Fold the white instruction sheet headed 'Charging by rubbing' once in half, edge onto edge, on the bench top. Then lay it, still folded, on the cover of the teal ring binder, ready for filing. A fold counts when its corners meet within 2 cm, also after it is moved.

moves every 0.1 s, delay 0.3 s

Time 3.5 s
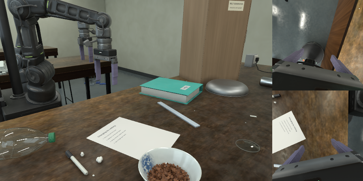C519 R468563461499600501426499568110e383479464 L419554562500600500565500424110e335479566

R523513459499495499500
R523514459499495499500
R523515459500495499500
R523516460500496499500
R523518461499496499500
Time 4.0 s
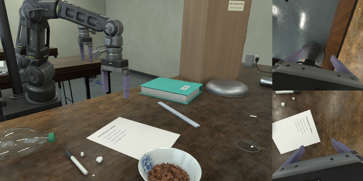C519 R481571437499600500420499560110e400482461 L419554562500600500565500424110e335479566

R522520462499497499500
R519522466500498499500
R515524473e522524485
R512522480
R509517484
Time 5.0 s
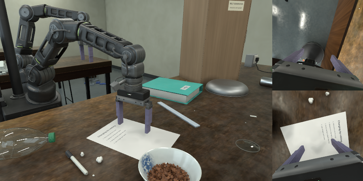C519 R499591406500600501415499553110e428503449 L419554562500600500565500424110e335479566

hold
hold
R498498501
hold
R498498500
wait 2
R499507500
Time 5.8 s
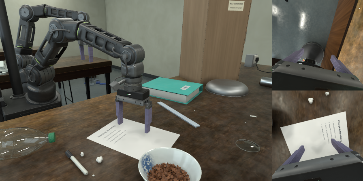C519 R499591406500600500415500553110e428503449 L419554562500600500565500424110e335479566

R500516500
R500519500
R499517500
R499513501
R499508501
R499504500
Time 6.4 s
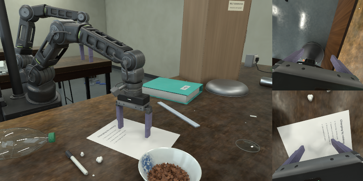C519 R499597406500600500416500553110e430505449 L419554562500600500565500424110e335479566

hold
hold
R498502500500500500490
R498502500500500500490
R499502500500500500490
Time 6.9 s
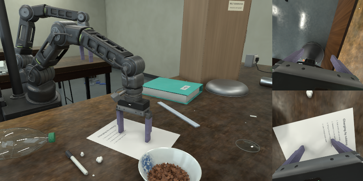C519 R499601406500600500416500554110e430506448 L419554562500600500565500424110e335479566

hold
R499502501500500500490
R498502501500500500490
R498502501500500500490
R499502500500500500490
R499502500500500500490
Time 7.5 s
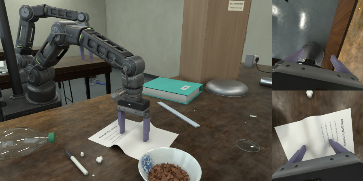C519 R499601406500600500416500554093e430506448 L419554562500600500565500424110e335479566

R499502501500500500490
R498502501500500500490
R498502501500500500490
R499502500500500500490
R499502500500500500490
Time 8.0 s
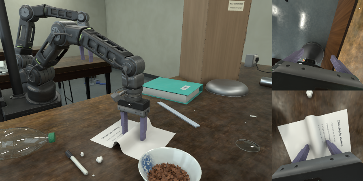C519 R499601406500600500416500554070e430506448 L419554562500600500565500424110e335479566

R499502500500500500490
hold
R498502501500500500497
hold
R499500501500500500490
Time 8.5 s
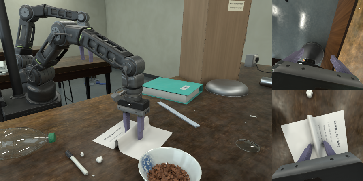C519 R499601406500600500416500554043e430506448 L419554562500600500565500424110e335479566

R499494500500500500490
R500485500499500499490
R501475499498500496490
R502468497496500493490
R506463495494500490490
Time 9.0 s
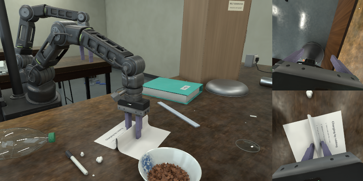C519 R499600406500600500416500554030e430506448 L419554562500600500565500424110e335479566

R509460494492500488494
R511461493491500486495
R512463491491500485500
R513467491491500485500
R511474493490500485500
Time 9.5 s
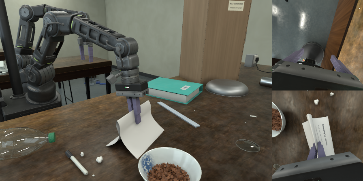C519 R502583404515598491417517553002e421495452 L419554562500600500565500424110e335479566

R503491497491500486500
R495508503492500488500
R488526508495500492500
R484539511498500496500
R485543509
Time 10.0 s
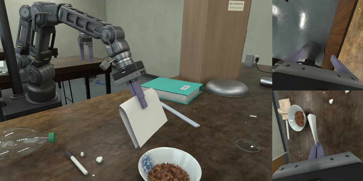C519 R508569400541587474426548547002e408486457 L419554562500600500565500424110e335479566

R489539506
R493532504
R495524503500500500528
R497512502
R499503500
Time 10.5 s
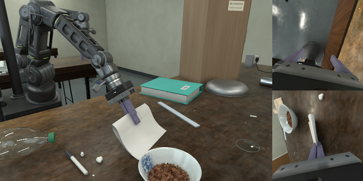C519 R502588404547583470430556544002e406485457 L419554562500600500565500424110e335479566

R499499500
hold
hold
hold
hold
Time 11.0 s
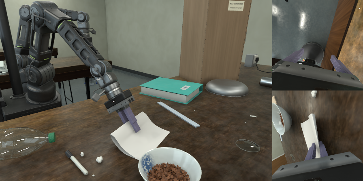C519 R501595405547583470430556544020e409487456 L419554562500600500565500424110e335479566

R497499501
R490498505501500501500
R483496510502500503500
R478493514503500505500
R476490516504500506500
R480488513504500506500
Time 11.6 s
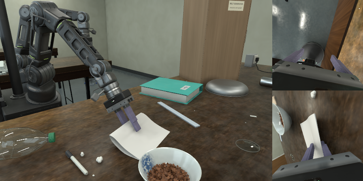C519 R499595406547583470430555545030e408486457 L419554562500600500565500424110e335479566

R486487509504500506500
R494491505
R498496502
hold
R499499500
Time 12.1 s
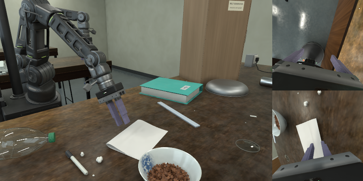C519 R489590412538589476425545548030e399482459 L419554562500600500565500424110e335479566

hold
hold
hold
R499500499
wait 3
R507497505
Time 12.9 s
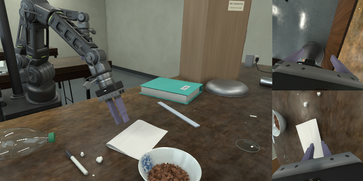C519 R488589412537590477424544548030e399482459 L419554562500600500565500424110e335479566

R515496511
R522498515500500501500
R526500516
R522510513
R514520508
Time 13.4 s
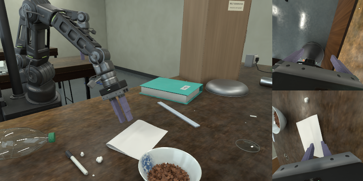C519 R493589415537590477424544548030e401483459 L419554562500600500565500424110e335479566

R507520503
R502515500
R499508500
R498500500
R498488499
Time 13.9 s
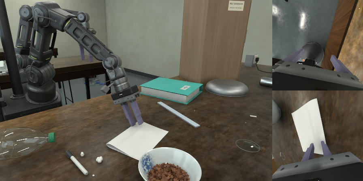C519 R503597420536590477424543548030e411487458 L419554562500600500565500424110e335479566

R496477496
R489473485
R481475472
R475486462
R473498459
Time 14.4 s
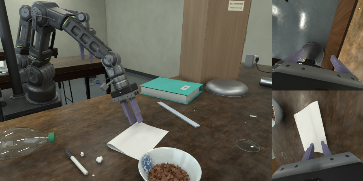C519 R501592418536590477424543548030e409486458 L419554562500600500565500424110e335479566

R477512465
R482522473
R489524485
R495520495
R498512499
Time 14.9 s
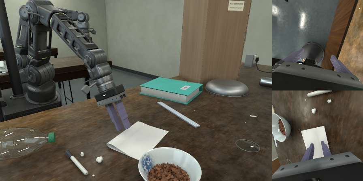C519 R490589400537590477424543548030e404485457 L419554562500600500565500424110e335479566

R499501500
R499490502
R500481504
R501479511503500504500
R501483519506500508504
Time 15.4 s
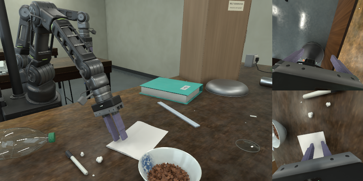C519 R487597396536590477424543548030e408487455 L419554562500600500565500424110e335479566

R500492523507500511500
R500501525508500513506
R499507523508500513500
R499511520507500511500
R500515513505500507500
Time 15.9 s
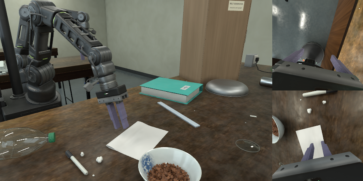C519 R488590405524596485419529551035e407486456 L419554562500600500565500424110e335479566

R500516506502500503500
R499510502
hold
R499499500
R499499500
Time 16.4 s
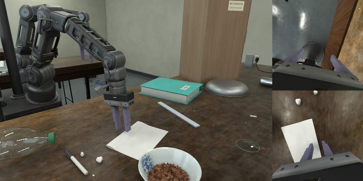C519 R489597412510599494416512553036e416491455 L419554562500600500565500424110e335479566

R499500499
R502503497
R505505495
R507504494
R508502494500500500486
R506499496
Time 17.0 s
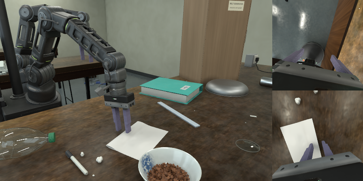C519 R489598411510599493416512553036e417492454 L419554562500600500565500424110e335479566

R502499499500500499477
R500499500
R500499500499500499500
R500499500499500498500
R499498500498500497493
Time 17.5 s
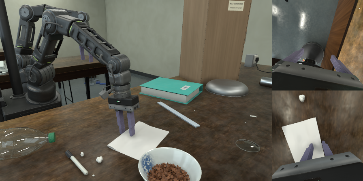C519 R493600409510599494416512553032e421495453 L419554562500600500565500424110e335479566

R499497500496500494494
R499497500495500492495
R499496499493500490500
R500495499492500488500
R501494499492500487500
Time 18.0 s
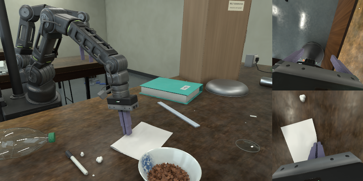C519 R493600409516598490417518553004e418493454 L419554562500600500565500424110e335479566

R501493498492500487500
R501493498493500488500
R502493499494500490500
hold
R499498501499500498500
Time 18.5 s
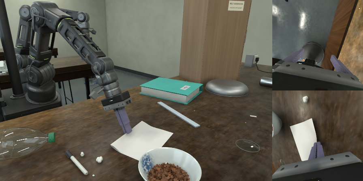C519 R494597408537590476424544548001e408486457 L419554562500600500565500424110e335479566

hold
R499499500
hold
R499497500
R501488499499499500500
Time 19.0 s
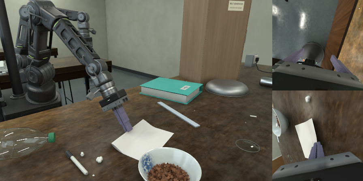C519 R495596408545585472429553546001e405485458 L419554562500600500565500424110e335479566

R503478498499498499500
R505467497499497498500
R506459495499496498500
R508452494499495498500
R509449494499495498500
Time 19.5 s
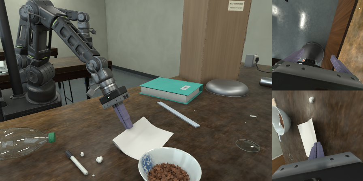C519 R496591407546584472428554544001e403484458 L419554562500600500565500424110e335479566

R509447494499495497500
R510447496499494497500
R513451506499492497500e495498504
R517459520499491498500
R520473534499490498500
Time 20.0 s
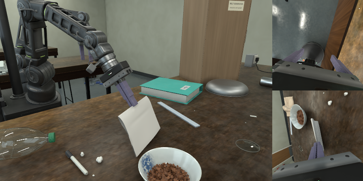C519 R500565404551582474427557537001e395481459 L419554562500600500565500424110e335479566

R522486545499488499500
R521495549500489499500
R521499551500489500500
R520500551500489500500
R520500551500489499500
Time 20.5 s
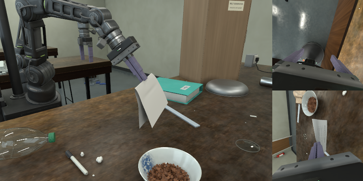C519 R511547417558580483423560522001e394481461 L419554562500600500565500424110e335479566

R520500551500489499500
R520500551500489500500
R520500551500489500500
R520499550500489499500
R519499550500489499500
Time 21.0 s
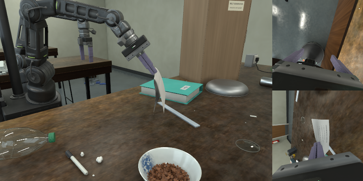C519 R523547445560580495421561506001e398482461 L419554562500600500565500424110e335479566

R519499551500489500500
R520500551501489500500
R520500550501489499500
R519499550500489499500
R519499550500489499500
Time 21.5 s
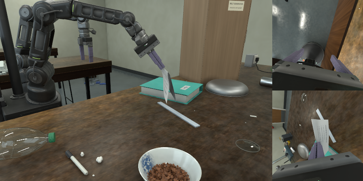C519 R535548473560580508421560489001e410485463 L419554562500600500565500424110e335479566

R520499550500489499500
R520500549500490500500
R519500550500489500500
R519499549500489499500
R518499546500490499500
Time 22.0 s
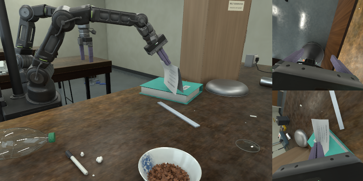C519 R547548501557580520425560473001e425492469 L419554562500600500565500424110e335479566

R517499543501491499500
R515498536501493499500
R511498527500494499500
R505498514
R500498504
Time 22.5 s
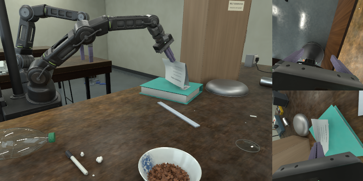C519 R558549528551580531431560459001e442508483 L419554562500600500565500424110e335479566

hold
hold
hold
hold
hold
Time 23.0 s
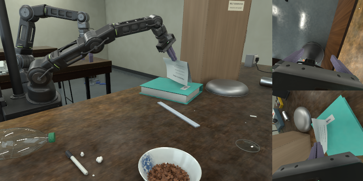C519 R561549535550580534434560455001e448518491 L419554562500600500565500424110e335479566

hold
hold
hold
hold
hold
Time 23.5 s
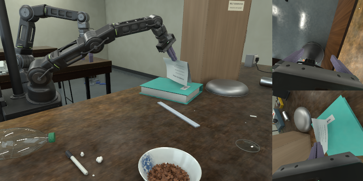C519 R561549535550580534434560456001e448518491 L419554562500600500565500424110e335479566

hold
R493502496501499499500
R486506492
R477509487501500498500
R472513485502500497500
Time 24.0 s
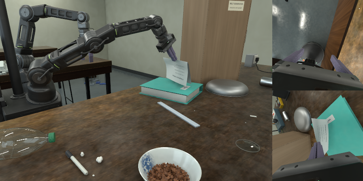C519 R561549535550580534434560456001e448518491 L419554562500600500565500424110e335479566

R470520483503500496500
R470528484503500495500
R475535487504500495500
R482540491504500494500
R489539494504500494500
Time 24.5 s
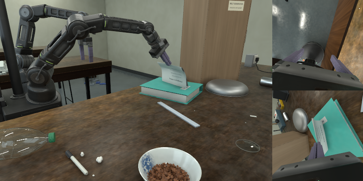C519 R550556528554575537437566458001e433498474 L419554562500600500565500424110e335479566

R493533497503499496500
R495526498502499498500
R496519500
R497510500
hold
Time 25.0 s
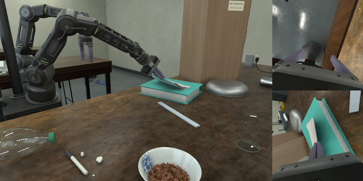C519 R542576523562567541444574463001e428496465 L419554562500600500565500424110e335479566

hold
hold
R499499500
R499499500500500499521
hold
hold
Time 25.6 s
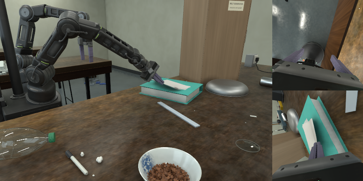C519 R541582523562566542445575463001e430498463 L419554562500600500565500424110e335479566

hold
hold
hold
hold
hold
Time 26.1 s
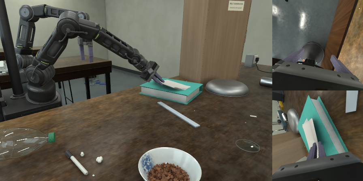C519 R541582523562566542445575463013e430498463 L419554562500600500565500424110e335479566

R496498498499500500505
R488495494499500501500
R481489490499500503512
R479481486497500504500
R481475488495500506516
